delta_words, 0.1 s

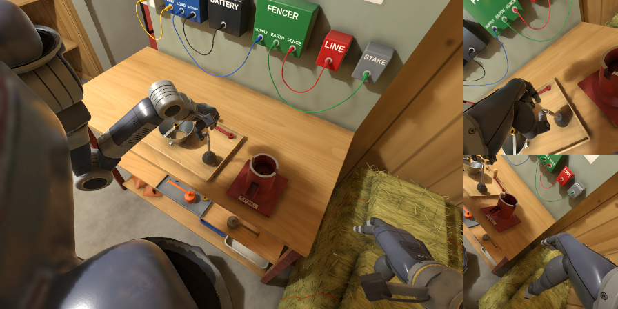R 283 469 99, 0 100 0, 21 0 98, 96, tips 15 -12 123, 21 106 124, 4 106 125, -13 107 122, -28 104 102. L -50 568 498, 6 100 -4, -54 0 -84, 10, tips 18 -28 106, 18 -63 107, 6 -43 73, -10 -40 66, -21 -39 60. Base. Camera 732, 4 81 59, 100 -5 0

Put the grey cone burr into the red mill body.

R right 0 L left 3 down 3 away 2 tipaway 0 open 1t499500501i500499500m500500501r500500501l500500501 B500500500
